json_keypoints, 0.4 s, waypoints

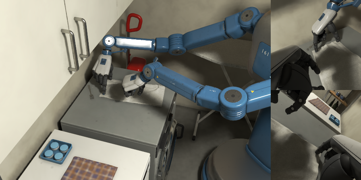R 793 -643 874, 0 1 -100, 70 71 1, 88, tips 15 -8 176, 30 141 179, 9 62 104, -14 58 93, -30 55 83. L 708 -425 941, -18 -18 -97, -77 63 3, 19, tips 21 -38 177, 30 -96 178, 0 -61 105, -17 -57 94, -31 -56 85. Camera 1300 740 2044, -35 -68 -64, -89 46 0
{"right": {"points": [793.1, -644.7, 993.7, 754.6, -681.9, 873.4, 830.7, -604.7, 874.0], "thumb": [15.0, -8.2, 176.2], "index": [29.6, 141.2, 178.6], "middle": [9.1, 61.6, 103.8], "ring": [-13.7, 57.6, 92.6], "little": [-30.2, 55.5, 83.5]}, "left": {"points": [730.3, -403.2, 1056.7, 693.0, -412.4, 941.4, 723.4, -437.3, 940.2], "thumb": [21.0, -37.7, 176.7], "index": [30.1, -95.6, 178.0], "middle": [0.5, -61.0, 104.9], "ring": [-16.8, -57.1, 93.7], "little": [-31.2, -55.6, 84.7]}}

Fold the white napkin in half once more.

{"right": {"points": [793.9, -644.0, 1008.0, 754.3, -682.3, 888.4, 829.8, -604.4, 887.6], "thumb": [15.1, -8.7, 176.1], "index": [29.7, 141.6, 178.5], "middle": [9.1, 61.6, 103.9], "ring": [-13.7, 57.6, 92.8], "little": [-29.9, 55.5, 83.5]}, "left": {"points": [729.7, -403.2, 1056.5, 693.0, -412.5, 941.0, 723.1, -437.1, 939.9], "thumb": [20.8, -37.6, 176.7], "index": [28.2, -95.3, 177.8], "middle": [0.7, -61.9, 105.6], "ring": [-15.4, -57.4, 93.6], "little": [-30.3, -55.6, 84.4]}}
